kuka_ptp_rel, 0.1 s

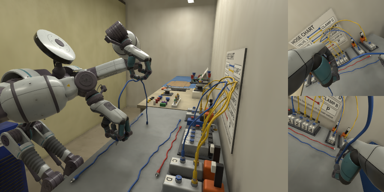R joints 120 68 -71 119 62 -81 62, 731 -315 106, 3 6 -100, 98 -18 2, 0, tips 24 43 132, 28 70 135, 9 55 78. L joints 145 17 -76 95 70 -100 74, 751 -107 320, 5 1 -100, -100 -2 -5, 0, tips 24 -47 134, 28 -66 136, 9 -56 78. Torso joints 280. Base. Camera 1027 -892 433, -30 93 -22, 95 32 1

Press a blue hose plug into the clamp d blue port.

R: PTP_REL {A1 -0.65, A2 -0.57, A3 0.69, A4 -2.75, A5 -0.41, A6 1.48, A7 1.09}
L: PTP_REL {A1 0.17, A2 -1.45, A3 -0.34, A4 -2.72, A5 -0.94, A6 0.39, A7 -0.83}
